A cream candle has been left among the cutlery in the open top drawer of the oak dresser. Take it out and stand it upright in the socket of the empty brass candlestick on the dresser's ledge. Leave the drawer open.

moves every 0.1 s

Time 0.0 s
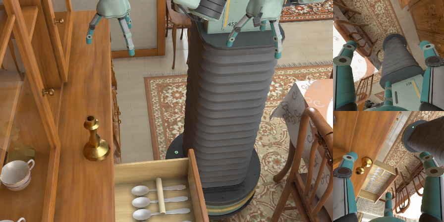C546 R464667487500600500599500513142t500418647i571541647m429541647e530631479 L569664481500600500401500487142t500582647i571459647m429459647e635623497

R501500502t500501500i499500500m501500500 L501501502
R504504495t500509500i492496500m508496500 L507501503
R508509485t500512500i490494500m510494500 L515501504
R514517470500499500500t500511500i491494500m509494500 L528501505
R521524456501498501500t500508499i491495499m509495499 L540501506
R525530447t500506500i491495500m509495500 L550501507
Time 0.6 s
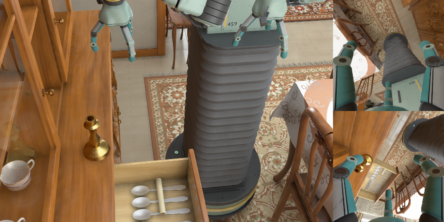C546 R467671480500600500599500513120t500432647i559534647m441534647e533636477 L575664482500600500401500487142t500582647i571459647m429459647e642623498

R527535443501498501500t500505500i491495500m509495500 L555501508
R527537443501498500500t500506500i490494500m510494500 L555501508
R526540444501497500500t500507500i490494500m510494500 L552500508
R525542446t500508500i490494500m510494500 L547500508
R524544447501498500500t500508500i491495500m509495500e509542494 L541500507
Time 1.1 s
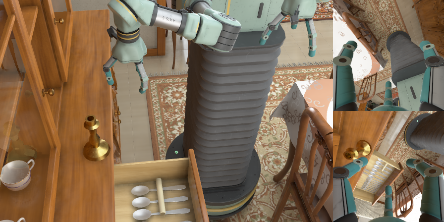C546 R477685457499600503599500516091t500442647i544525647m456525647e540653473 L596664484500600500401500487142t500582647i571459647m429459647e661624504

R524546448501498500500t500508500i496498500m504498500e505537495 L534501506
R523548450501497500500t500508500i497498500m503498500e504536497 L527501505
R523551452501497500500t500508500e498542496 L519501504
R522553455501497500500t500501500i494496499m506496499e496541496
R521556457501498500500t500509499i485491497m515491497e491544497
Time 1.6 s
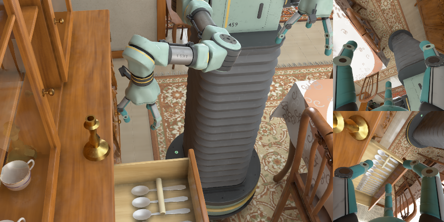C546 R487704437499600506598500520074t500453647i538522647m462522647e542669472 L607664486500600500401500487142t500582647i571459647m429459647e670625509

R519558461501497500500t500503499i496498499m504498499e488543498 L500501502
R517562464t500502500i504503501m496503501
R516564468501497500500
R515567473501497500500
R514569478501497500500
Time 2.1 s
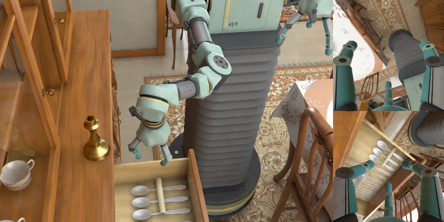C546 R493725423498600508597500523070t500456646i537521647m463521647e536688472 L607664486500600500401500487142t500582647i571459647m429459647e670625509

R512571483501497500500
R510572488501497501500
R507565493
R505554497500498500500
R503536499
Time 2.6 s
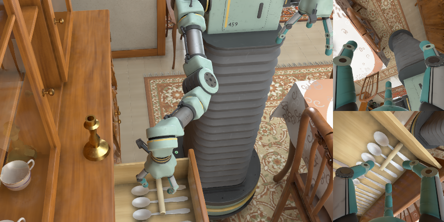C546 R498754417497599511596500527072t500455647i538522647m462522647e529704475 L606664486500600500401500487142t500582647i571459647m429459647e670625509

R502519501
hold
hold
R500500502
hold
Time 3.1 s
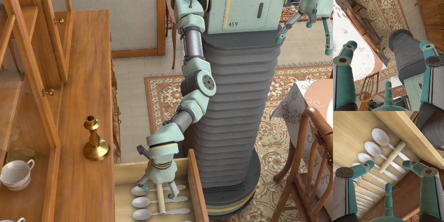C546 R498759416498599510596500527072t500455647i538522647m462522647e528706476 L607664486500600500401500487142t500582647i571459647m429459647e670625509

hold
hold
R499500503 L500501502
L500502503
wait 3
R501501503t500501500i499499500m501499500
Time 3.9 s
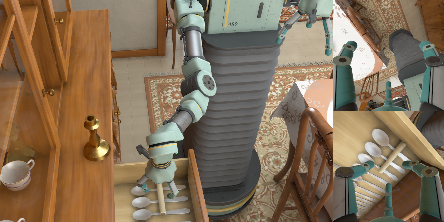C546 R498759417498599510596500527072t500455647i538522647m462522647e528706476 L607664486500600500401500487142t500582647i571459647m429459647e670625509

R502508504500503501500t500509500i495497500m505497500
R503516506500506501500t500511500
R504525508500509501500t500505500i495497500m505497500
R504531509500510500500t500504500i495497500m505497500
R504533508500510500500t500503499i496497499m504497499
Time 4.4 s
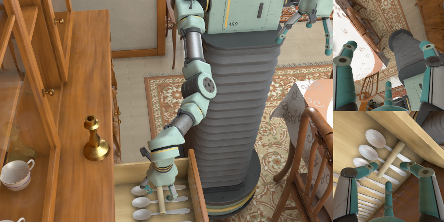C546 R499766418498599510598500519056t500465647i531518647m469518647e529710477 L607664486500600500401500487142t500582647i571459647m429459647e670625509

R502534507500508500500t500509498i490494497m510494497
R501530505t500502499i496498499m504498499
R501526504500503500500t500502501i498499501m502499501
R501519503t500502501i498499501m502499501
R500513502t500503501
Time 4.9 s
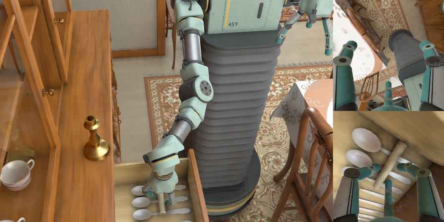C546 R500776419498599511599500513045t500470646i526515646m474515646e527714479 L606664486500600500401500487142t500582647i571459647m429459647e670625509

R500508502t500504500i496498500m504498500
R500504502t500505500i496498500m504498500
Rt500505500i496498500m504498500
Rt500505500i496498500m504498500
Rt500505500i496498500m504498500
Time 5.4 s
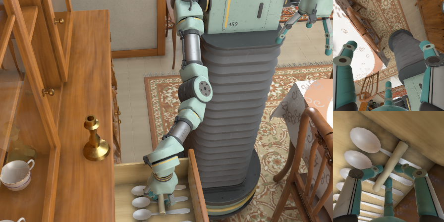C546 R500778420498599511599500512030t500478646i520512646m480512646e526715479 L607664486500600500401500487142t500582647i571459647m429459647e670625509

Rt500505500i496498500m504498500
Rt500499500i496497500m504497500
Rt500499500i496497500m499500500
Ri496497500
Ri495497500
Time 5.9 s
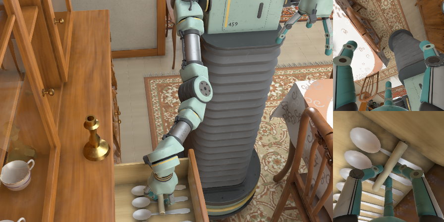C546 R500778420498599511599500512027t500477647i516510647m481512647e526715479 L607664486500600500401500487142t500582647i571459647m429459647e670625509

Rt500506498i494496497m507495497
Rt500516493i483489489m519489490
Rt500524488i475484481m528484482
Rt500525486i476484480m526484481
Ri482484484m518484486
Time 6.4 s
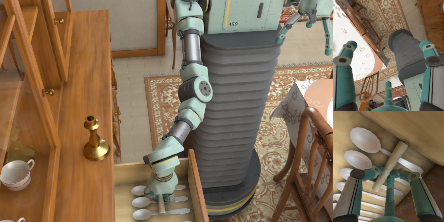C546 R500778420498599511599500512011t500480646i505509642m494509642e526715479 L607664486500600500401500487142t500582647i571459647m429459647e670625509

Rt500524487m516484487
Ri483483485
Ri482482484m516483486
R500498502
R500493501
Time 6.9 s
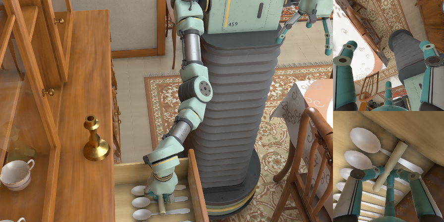C546 R500778420498599511599500512011t500481645i505509643m494509642e526715479 L607664486500600500401500487142t500582647i571459647m429459647e670625509

R500483499t500523488i483482484m517484485
R501470497
R501456496
R501444495
R501438495
